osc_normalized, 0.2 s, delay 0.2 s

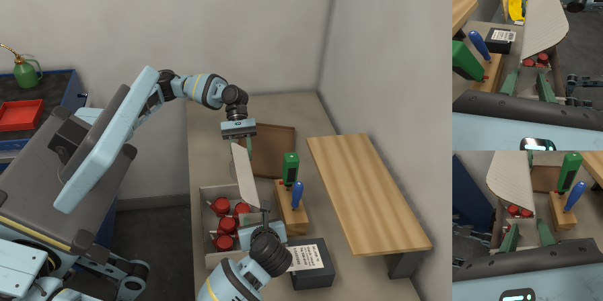R 585 45 964, -22 82 -53, 94 33 11, 39. L 519 282 963, 22 -82 -53, -97 -19 -11, 39. Base. Camera 621 -579 1788, -13 73 -68, 99 16 -2

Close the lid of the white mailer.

[-0.139, -0.039, -0.129, 0.055, -0.267, 0.047, 0.35, -0.135, -0.039, -0.130, 0.087, -0.250, -0.050, 0.34, 0.000, 0.000, 0.000]
